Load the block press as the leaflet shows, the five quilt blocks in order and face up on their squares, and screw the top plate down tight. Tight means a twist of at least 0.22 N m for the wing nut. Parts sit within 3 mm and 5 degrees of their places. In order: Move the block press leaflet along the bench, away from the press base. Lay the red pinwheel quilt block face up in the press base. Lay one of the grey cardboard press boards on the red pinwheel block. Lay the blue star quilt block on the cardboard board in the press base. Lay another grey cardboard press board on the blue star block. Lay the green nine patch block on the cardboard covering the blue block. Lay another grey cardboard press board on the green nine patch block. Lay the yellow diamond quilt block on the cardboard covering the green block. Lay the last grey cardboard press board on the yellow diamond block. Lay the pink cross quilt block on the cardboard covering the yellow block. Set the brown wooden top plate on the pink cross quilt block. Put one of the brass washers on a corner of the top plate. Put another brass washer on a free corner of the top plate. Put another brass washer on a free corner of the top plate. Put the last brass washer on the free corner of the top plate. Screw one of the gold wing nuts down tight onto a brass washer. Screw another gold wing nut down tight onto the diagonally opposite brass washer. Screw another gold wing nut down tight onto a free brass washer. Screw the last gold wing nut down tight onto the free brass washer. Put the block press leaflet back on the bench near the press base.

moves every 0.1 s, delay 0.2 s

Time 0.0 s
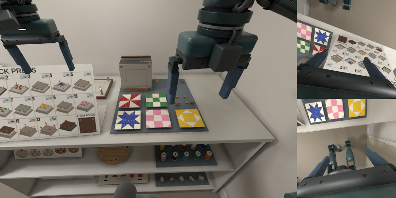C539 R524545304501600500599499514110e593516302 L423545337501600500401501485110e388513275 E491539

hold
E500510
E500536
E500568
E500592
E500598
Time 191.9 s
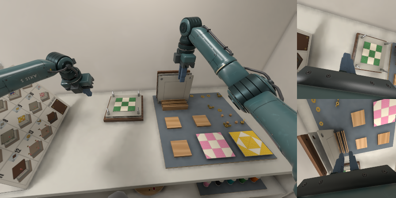C537 R536574380499600499507499400016e565548319 L427592378506590542600491504000e396538284 E488538

R522501493499504500500 L523502510500504500500 B499497523
R521500493500505500500 L522501510500504500500 B499497523
R520500492500505500500e520500493 L521500509500504500500 B499497522
R520500493500504500500 L520500508500504500500 B499497520
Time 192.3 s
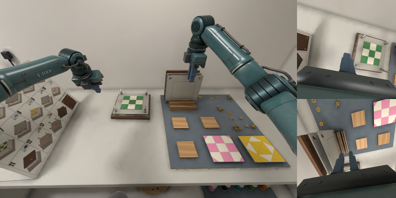C537 R546573377500600499500499400016e575548316 L437591382509590542600491497000e404539289 E488538

R518500494500503500500 L519499508500504500500 B499497518
R515501494500503500500e515500494 L516501507500503500500 B499497517
R513500494500503500500 L515500506501503500500 B499498515
R511499495500503501500 L513499504501503500500 B500498513
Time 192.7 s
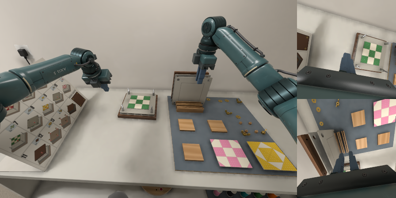C537 R554574374500600499494499400016e583549313 L445592386512591541599491491000e413540293 E488538

R509499496 L510499503500502500500 B500499510
R507501497499501500500 L507501503 B500499507
R504500498 L504501502500501500500 B499499505
R502500499500501500500 L502500500
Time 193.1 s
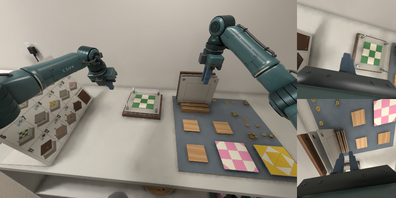C537 R559573372499600500490499400016e588549311 L451590388513590541599491487000e419539295 E488538

L501500500
hold
hold
hold
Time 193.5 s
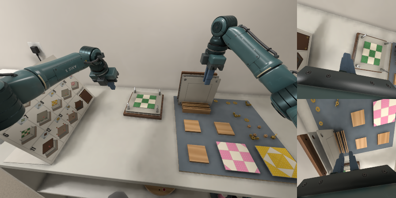C537 R560573371499600499489499401016e589549310 L452591388514590540599491486000e420540295 E488538

R500500504
R501500509e495492503
R501499515
R501499520e487483508
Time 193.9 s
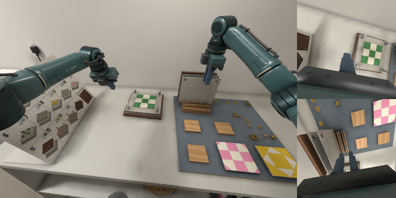C537 R560573372499600499489499401016e588549311 L452591389514590540599491486000e420540295 E488538

R501500524
R502498526
R502500521
R501502516
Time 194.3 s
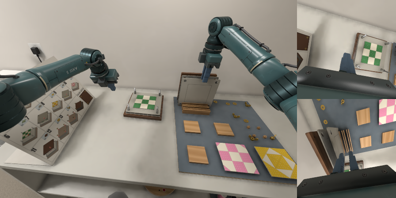C537 R561574380499600499489499401016e582544314 L452592388514590540599491486000e420541295 E488538

R501506509
R500509504
R500512502
R500513501
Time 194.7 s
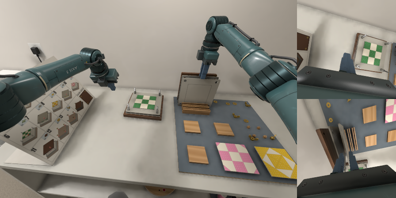C537 R561575387499600499489499401016e574540317 L452592389514590540599491486000e420540295 E488538

R500513500
R500512500
R500509500
R500506500
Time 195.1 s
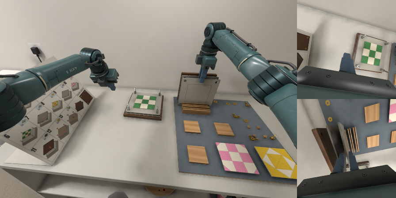C537 R561581388499600499489499401016e574543317 L452592389514590540599491486000e420540295 E488538

hold
R500501500
hold
hold
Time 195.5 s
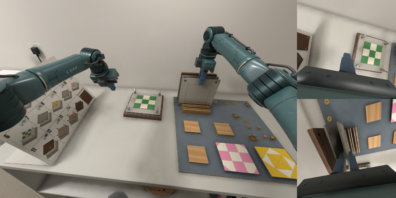C537 R561583388499600499489499401016e575544317 L452592389514590540599491486000e420540295 E488538

R500500500500500500484
hold
hold
hold
hold
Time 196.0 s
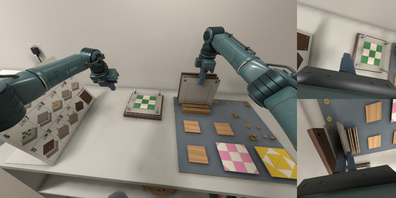C537 R561584388499600499489499401004e575544317 L452592389514590540599491486000e420540295 E488538

hold
R500498500
R500496499
R500494498
R500492498
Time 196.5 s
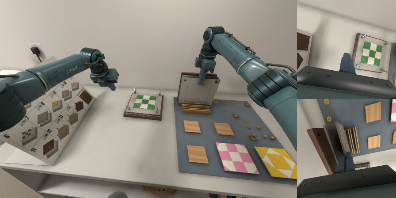C537 R561583387499600499489499401004e575544317 L452592388514590540599491486000e420540295 E488538

R500488499
R499485499
R499485500
R500486501
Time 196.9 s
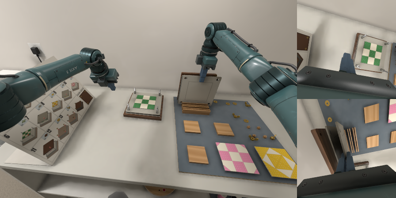C537 R561579387499600499489499401004e575543317 L452592388514590540599491486000e420540295 E488538

R500490501
R500493500
hold
hold
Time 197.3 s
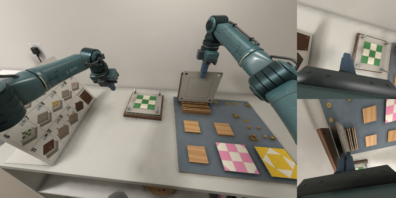C537 R561574387499600499489499401004e574540317 L452592389514590540599491486000e420540295 E488538

hold
R498499496501499499500
R496497490502498499500
R493494482504496499500
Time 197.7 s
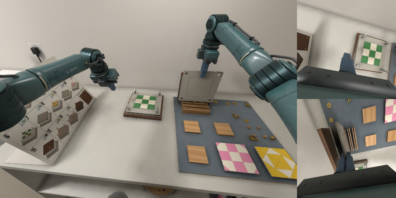C537 R561574387499600499489499401004e573539317 L452592388514590540599491486000e420540295 E488538

R490492476506494499500e532510486
R487491470507492499500e535503483
R484491467508491498500e534496482 Le500502500
R482494467508489497500e528493484
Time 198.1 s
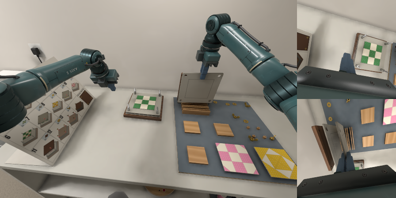C537 R558573379501600507496507400004e584546313 L452594388514590540599491486000e420542295 E488538

R481495470508488496500
R480495472508487494500e513496492
R479497474509486493500
R479496475509485493500
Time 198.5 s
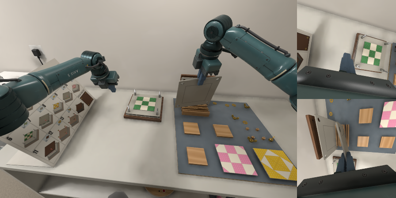C537 R550571365505598520514520403004e596545306 L452595389514590540599491486000e420542295 E488538

R479496475509485493500
R479497475509485493500
R478497477509485493500
R478497477509486493500e498494502
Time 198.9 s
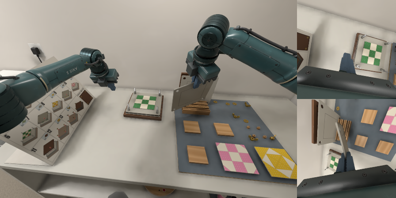C537 R541567355509593536537530412004e598542305 L452592389514590540599491486000e420541295 E488538

R479497477509486493500e498487502
R479497477509485493500
R479498478509485492500e492489505
R481499483508487491500e489484507
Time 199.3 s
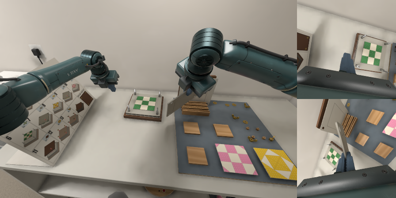C537 R532568345509586550558536427004e598542305 L452594389514590540599491486000e420543295 E488538

R483499489507488489500e486481507
R486500496507488487500e484481508 Le500499500
R488501501507489486500e483481507
R489501503506490486500e483480507
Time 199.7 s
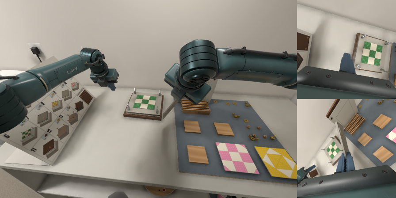C537 R524565339511578562576534445004e593532308 L452592388514590540599491486000e420540295 E488538

R489504503506490486500
R488502504506489486500
R489503503506489485500
R488502504506490485500
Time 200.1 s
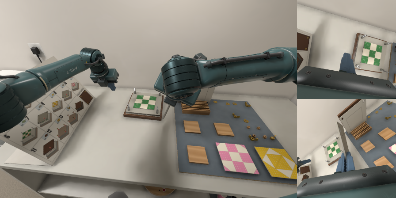C537 R520566340516568571590521461004e585526311 L452592389514590540599491486000e420541295 E488538

R488502504506490485500
R488502503507490486500
R488502503507490486500
R488503502506490486500
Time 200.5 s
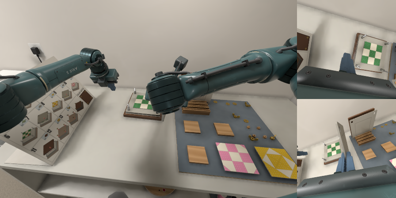C537 R514567342518558580597502476004e577525314 L452592388514590540599491486000e420541295 E488538

R489503502505490486500
R488503502506490486500
R487503503506490486500
R487503504506490486500
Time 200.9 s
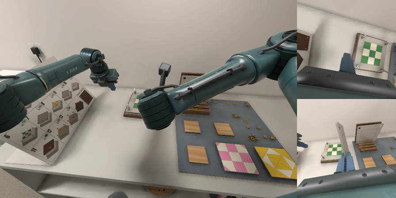C537 R509568343517547587598483491004e570523316 L452592389514590540599491486000e420541295 E488538

R488504505506491485500
R489506506505492484500e480494501
R489508508504494483500
R490511511504495483500
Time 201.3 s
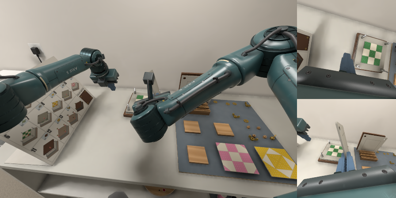C537 R504570345513535593592462502004e562522317 L452592389514590540599491486000e420541295 E488538

R491513513503496482500
R492513514503497481500
R492513514503497482500e476501499
R492514513503497482500
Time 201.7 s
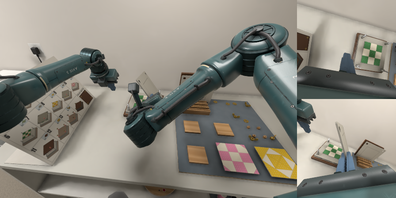C537 R499574350515527595579438505004e553521318 L452592388514590540599491486000e420541295 E488538

R493513514503497482500
R493513514503497481500
R492513515503497481500
R491513514503497482500e476506497
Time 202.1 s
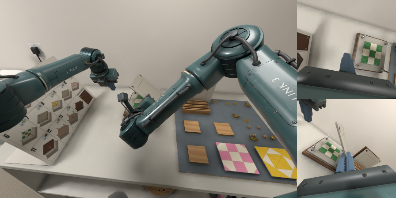C537 R496580356517518597558419505004e543522318 L452592388514590540599491486000e420541295 E488538

R491513513503497482500
R491514513503497483500
R493515514503498484500e487516499
R495515515502498485500e494521502
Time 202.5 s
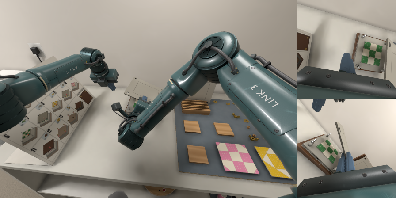C537 R491586363516509598534406503004e534525317 L452592389514590540599491486000e420541295 E488538

R496516515501499487500e499523503
R499517515501499489500e501524502
R500518515501499490500e503524502 Le500501500
R500514515501499492500e505522502
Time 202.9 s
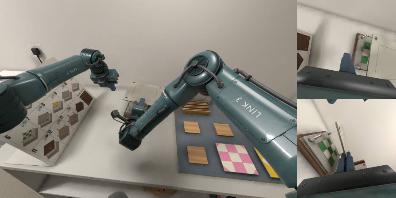C537 R489593369516503599513401501004e530534317 L452593389514590541599491486000e420541295 E488538

R501510511501500494500e505518501 Le500496500
R500509506501500496500e505516501
R500503504501500498500
R500503501
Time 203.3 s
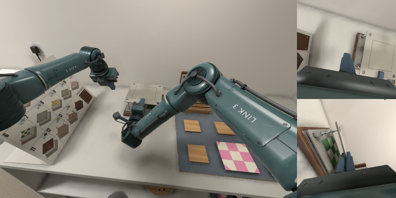C537 R489598375515500599502400499004e532543318 L452591388514590540599491486000e420541295 E488538

hold
hold
hold
R500500500500500499500
R500502501
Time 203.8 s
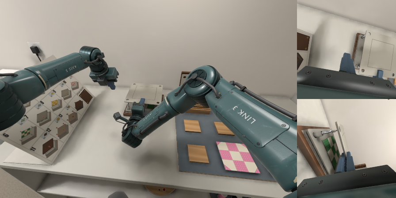C537 R489598375515499599501400499004e532543318 L452591389514590540599491486000e420540295 E488538

R500503501e502507500
R500504501
R500505500501501500500e504511500
R499507500
R500506501e505511500
